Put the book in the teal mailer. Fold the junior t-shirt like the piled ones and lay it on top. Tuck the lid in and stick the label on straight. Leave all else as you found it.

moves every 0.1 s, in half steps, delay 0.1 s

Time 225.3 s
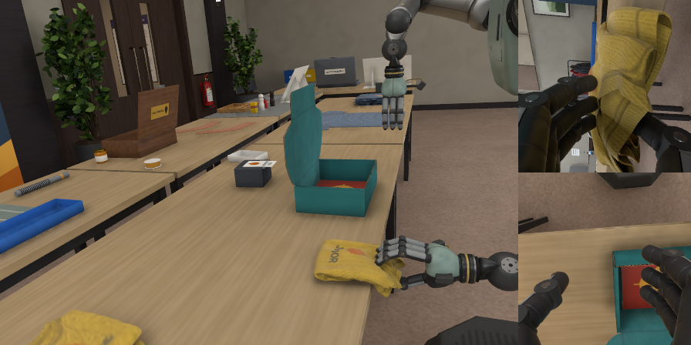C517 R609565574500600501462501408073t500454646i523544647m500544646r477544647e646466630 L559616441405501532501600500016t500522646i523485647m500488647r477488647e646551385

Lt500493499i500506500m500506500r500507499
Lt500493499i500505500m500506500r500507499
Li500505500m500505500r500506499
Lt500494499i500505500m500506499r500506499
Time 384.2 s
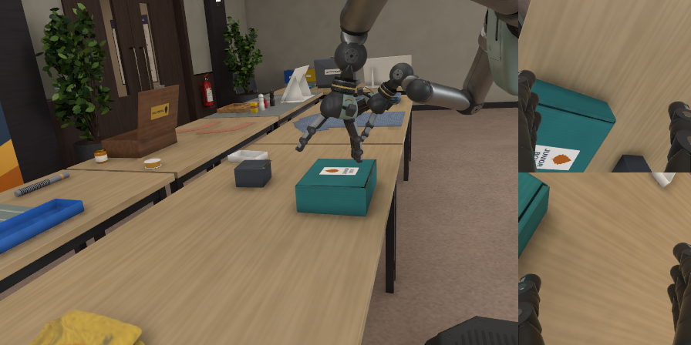C517 R587572609444574536495453588126t500424645i523574647m500574647r477574647e690560611 L541563493474597498404474496126t500576645i523426647m500426647r477426646e563462428

hold
hold
hold
hold
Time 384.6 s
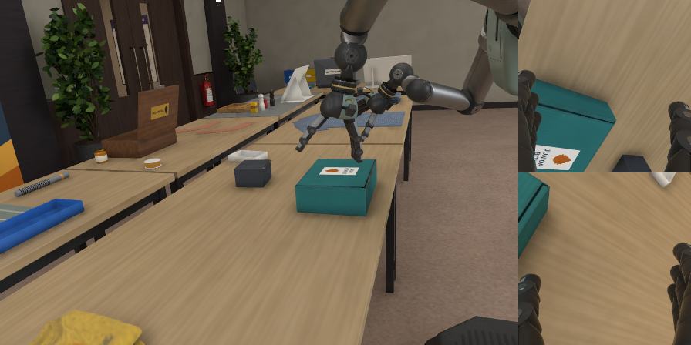C517 R587572609444574536495453588126t500424645i523574647m500574647r477574647e690560611 L541563493474597498404474496126t500576645i523426647m500426647r477426646e563462428

done
